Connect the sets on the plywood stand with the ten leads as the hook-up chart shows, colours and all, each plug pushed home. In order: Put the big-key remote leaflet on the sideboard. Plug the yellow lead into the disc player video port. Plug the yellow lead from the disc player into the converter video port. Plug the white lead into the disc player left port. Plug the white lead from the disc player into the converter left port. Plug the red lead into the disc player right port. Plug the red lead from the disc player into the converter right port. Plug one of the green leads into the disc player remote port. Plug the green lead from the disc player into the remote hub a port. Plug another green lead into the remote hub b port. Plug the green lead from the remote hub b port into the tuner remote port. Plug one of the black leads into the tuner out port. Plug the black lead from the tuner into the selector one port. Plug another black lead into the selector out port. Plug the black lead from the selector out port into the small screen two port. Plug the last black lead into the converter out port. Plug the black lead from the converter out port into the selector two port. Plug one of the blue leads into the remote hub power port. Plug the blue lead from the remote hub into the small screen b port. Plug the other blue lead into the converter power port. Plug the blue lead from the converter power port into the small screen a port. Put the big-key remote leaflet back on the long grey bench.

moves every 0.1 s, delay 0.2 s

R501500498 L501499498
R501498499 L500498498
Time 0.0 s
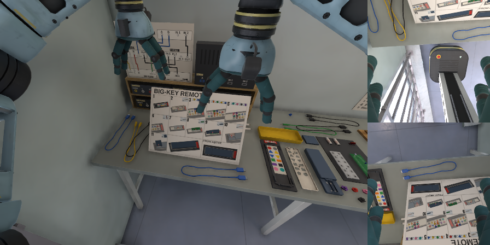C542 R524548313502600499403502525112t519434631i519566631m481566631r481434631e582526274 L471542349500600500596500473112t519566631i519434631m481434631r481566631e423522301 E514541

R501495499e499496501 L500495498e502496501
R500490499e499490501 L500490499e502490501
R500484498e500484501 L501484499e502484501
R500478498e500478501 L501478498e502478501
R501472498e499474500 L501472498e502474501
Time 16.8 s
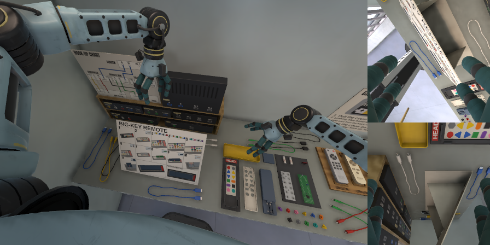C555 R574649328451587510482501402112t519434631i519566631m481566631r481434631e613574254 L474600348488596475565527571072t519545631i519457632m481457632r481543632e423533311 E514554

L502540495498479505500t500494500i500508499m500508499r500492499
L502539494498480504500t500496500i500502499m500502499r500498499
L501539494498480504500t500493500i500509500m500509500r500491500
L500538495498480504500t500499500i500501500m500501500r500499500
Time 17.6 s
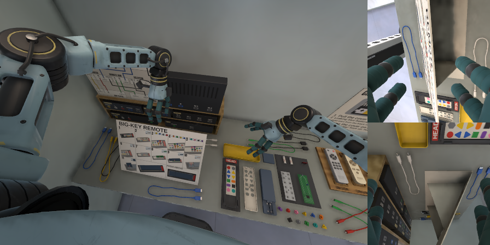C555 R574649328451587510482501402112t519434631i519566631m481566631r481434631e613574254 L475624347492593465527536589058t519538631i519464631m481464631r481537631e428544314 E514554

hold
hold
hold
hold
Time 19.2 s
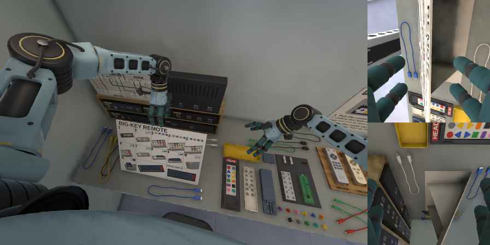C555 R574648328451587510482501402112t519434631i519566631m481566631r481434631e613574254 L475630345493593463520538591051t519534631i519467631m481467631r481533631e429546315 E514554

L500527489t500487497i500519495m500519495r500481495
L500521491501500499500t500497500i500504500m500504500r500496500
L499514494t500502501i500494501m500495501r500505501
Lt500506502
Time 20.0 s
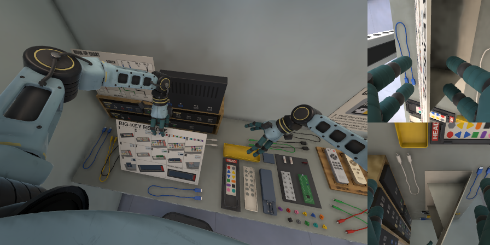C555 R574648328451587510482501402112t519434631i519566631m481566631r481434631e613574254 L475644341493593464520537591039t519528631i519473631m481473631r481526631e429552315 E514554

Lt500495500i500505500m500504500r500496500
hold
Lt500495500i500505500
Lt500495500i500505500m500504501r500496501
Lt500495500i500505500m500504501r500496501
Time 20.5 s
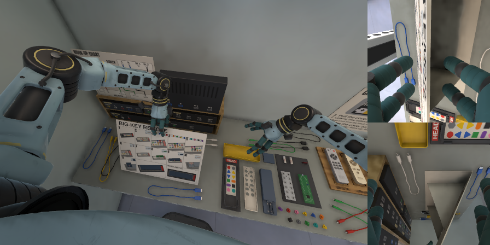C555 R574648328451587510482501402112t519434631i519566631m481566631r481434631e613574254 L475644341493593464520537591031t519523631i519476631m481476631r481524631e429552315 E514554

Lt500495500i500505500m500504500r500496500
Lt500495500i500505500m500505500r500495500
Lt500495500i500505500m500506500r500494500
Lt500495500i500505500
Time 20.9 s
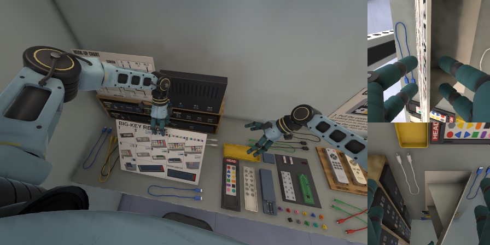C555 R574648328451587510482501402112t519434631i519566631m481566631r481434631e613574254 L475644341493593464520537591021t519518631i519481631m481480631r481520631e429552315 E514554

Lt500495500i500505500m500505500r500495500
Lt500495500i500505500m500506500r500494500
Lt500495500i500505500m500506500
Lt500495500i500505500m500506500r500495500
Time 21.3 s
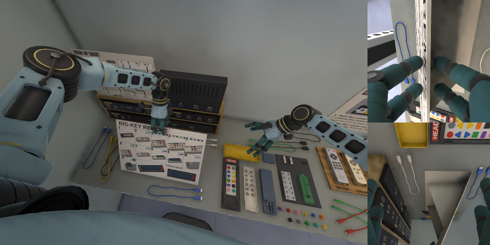C555 R574648328451587510482501402112t519434631i519566631m481566631r481434631e613574254 L475644341493593464520537591008t519511631i519487631m481487631r481513631e429552315 E514554

Lt500495500i500500499m500501500r500494500
Lr500494500
Lt500499499i500503499m500504499r500498499
Lt500492496i500516494m500516493r500489494
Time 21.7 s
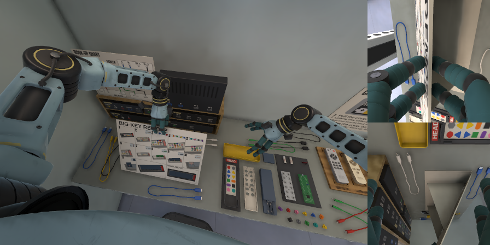C554 R574648328451587510482501402112t519434631i519566631m481566631r481434631e613574254 L475644341493593464520537591002t519506631i519488631m481489632r481508631e429552315 E514554

Lt500486492i500527487m500527486r500479487
Lt500481488i500531481m500532479r500473481
Li500529482m500530481
hold
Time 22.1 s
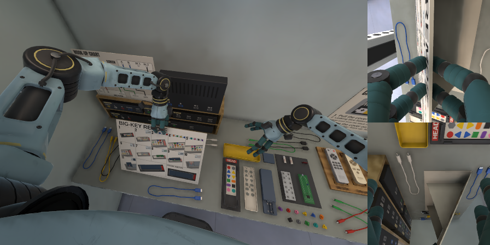C555 R574648328451587510482501402112t519434631i519566631m481566631r481434631e613574254 L475644341493593463520537591000t519505630i519492630m481492631r481505630e429552315 E514554

hold
L500497499
L500496499
L500495499
L499494499
L500494498
L500494498
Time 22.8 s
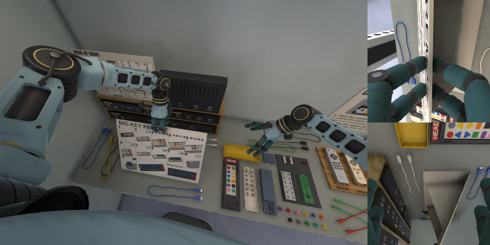C555 R574648328451587510482501402112t519434631i519566631m481566631r481434631e613574254 L475643341493593463520537591000t519505630i519492630m481492631r481505630e429551315 E514554

L499494498
L499494499
L499493500
L500493500
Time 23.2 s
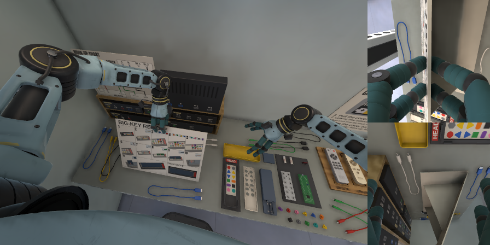C555 R574648328451587510482501402112t519434631i519566631m481566631r481434631e613574254 L475641341494593464520537591000t519505630i519492630m481492631r481505630e428550314 E514554

L500492499
L500493499
L500494499
L500495499
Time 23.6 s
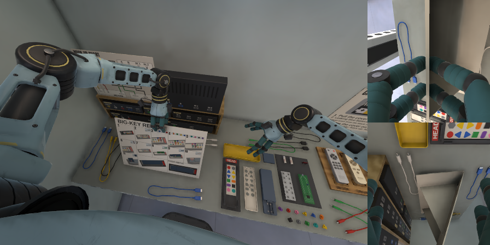C555 R574648328451587510482501402112t519434631i519566631m481566631r481434631e613574254 L475640341494593464520537591000t519504630i519492630m481492631r481505630e428550314 E514554

hold
hold
hold
hold
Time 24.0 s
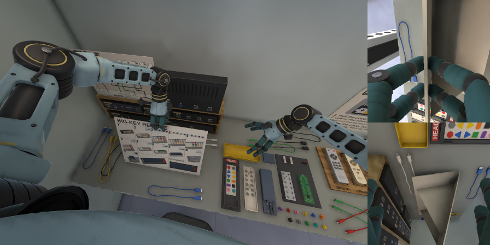C555 R574648328451587510482501402112t519434631i519566631m481566631r481434631e613574254 L475638341494593464520537591000t519504630i519492630m481492631r481505630e427549314 E514554

L499496498
L499492497
L499486496
L499481496
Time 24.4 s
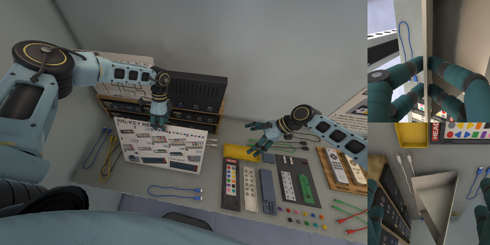C555 R574648328451587510482501402112t519434631i519566631m481566631r481434631e613574254 L475638341494593464520537591000t519504630i519492631m481492631r481505630e427549314 E514554

L499477496
L499476496
L499476495
L498476495e497487498
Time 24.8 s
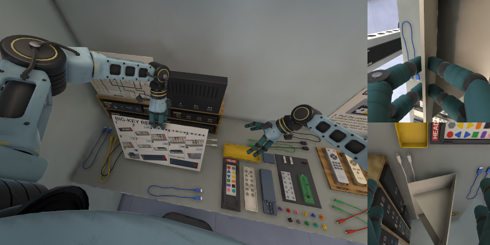C555 R574648328451587510483501402112t519434631i519566631m481566631r481434631e613574254 L475632340494593464520537591000t519504630i519491631m481492631r481504629e425545313 E514554

Re499497503 L498477495
L498476496
L499476496t500483490m500530480r500475483
L498476496
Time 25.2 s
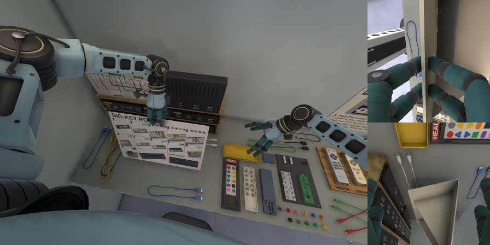C555 R574648328451587510482501402112t519434631i519566631m481566631r481434631e613574254 L475625339494593464520536591000t519504630i519491631m481492631r481504629e423542313 E514554

L499475496
L499476496
L499478497
L499483497
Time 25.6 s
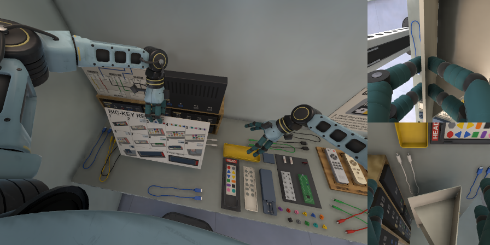C555 R574648328451587510482501402112t519434631i519566631m481566631r481434631e613573254 L474617338494593464520536591000t519504630i519491631m481492631r481505629e420537311 E514554

L499489498
L499494498
hold
hold
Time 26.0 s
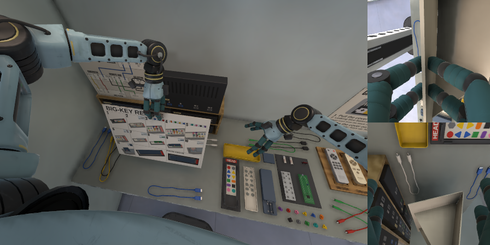C555 R574648328451587510482501402112t519434631i519566631m481566631r481434631e613573254 L474613338494593464520537591000t519504630i519491631m481492631r481505629e420536310 E514554

hold
E494498
E475494
E446487
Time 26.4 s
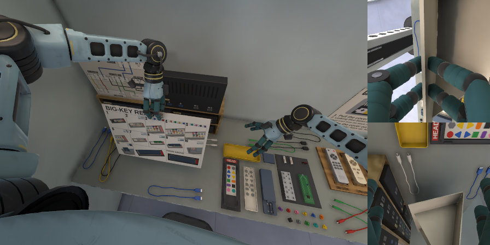C555 R574648328451587510483501402112t519434631i519566631m481566631r481434631e613573254 L474613337494593464520537591000t519504630i519491631m481492631r481505629e419536310 E514554

Lt500483491i500530481 E413480
E384473
E362468
E349464
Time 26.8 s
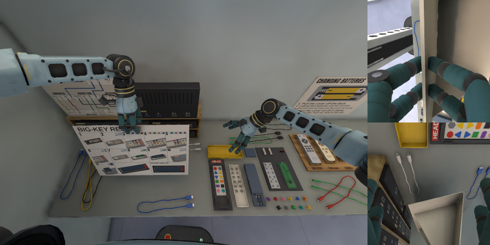C551 R547650343450587497508501400112t519434631i519566631m481566631r481434631e603574281 L448614327503593463497537593000t519504630i519492631m481492631r481505629e402537286 E500551

E346463
E352465
E368469
E392475
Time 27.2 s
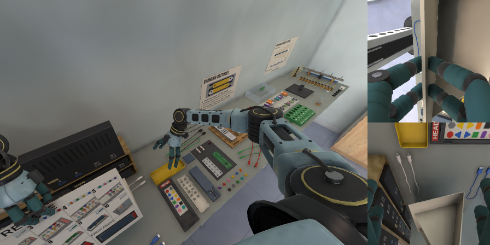C542 R468653346462587468567501425112t519434631i519566631m481566631r481434631e551578331 L399617273525593472441537572000t519504630i519492631m481492631r481505629e387540213 E462542

E424482
hold
hold
hold
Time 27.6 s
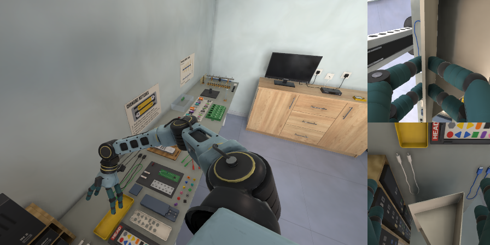C536 R418656318481587454593501464112t519434631i519566631m481566631r481434631e498580341 L390620221534593487415537537000t519504630i519492631m481492631r481505629e406543162 E435536

hold
hold
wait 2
Lm500531479r500475484 B499499500
B491497498
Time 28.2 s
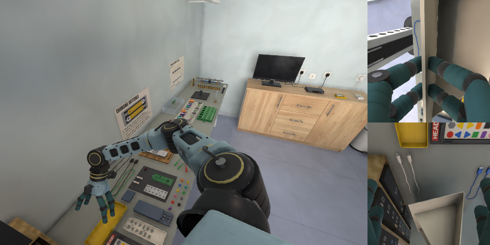C536 R416656316482587454594501466112t519434631i519566631m481566631r481434631e496580341 L390620219535593487414537535000t519504630i519492631m481492631r481505629e407543160 E434536

B479493494
B467489491
B456485489
B448483486
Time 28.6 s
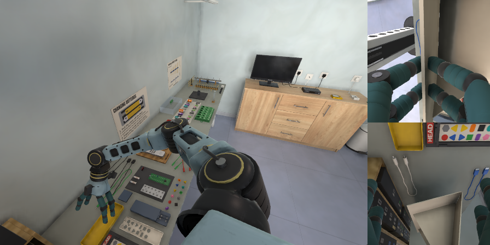C536 R418656315483587454594501466112t519434631i519566631m481566631r481434631e500580342 L391621219535593487414537535000t519504630i519492631m481492631r481505630e411543160 E434536

B443482485
R501500500 B442481485
B445481485
B450483486
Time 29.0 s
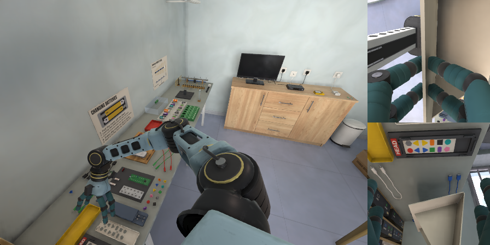C536 R416655316482587454594501466112t519434631i519566631m481566631r481434631e495580341 L390620219534593487414537535000t519504630i519492631m481492631r481505630e406543160 E434536

B457486489
B468490492
B480494494
B492497497
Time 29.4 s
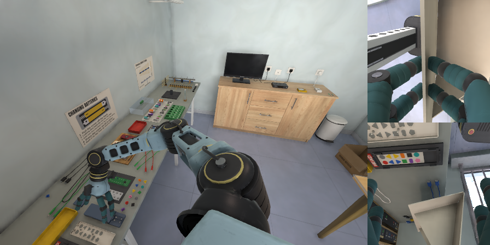C536 R415656316482587454594501466112t519434631i519566631m481566631r481434631e492581341 L389620219534593487414537535000t519504630i519492631m481492631r481505630e404543160 E434536

B502497495
B508493489
B511488481
B514483473
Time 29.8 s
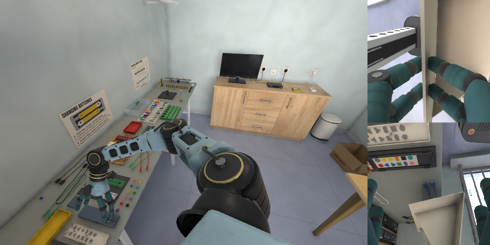C535 R415656316482587454594501466112t519434631i519566631m481566631r481434631e494581342 L389620220535593488414537535000t519504630i519492631m481492631r481505630e407543161 E434536

B518479465
B522475458
B526471452
B529466446
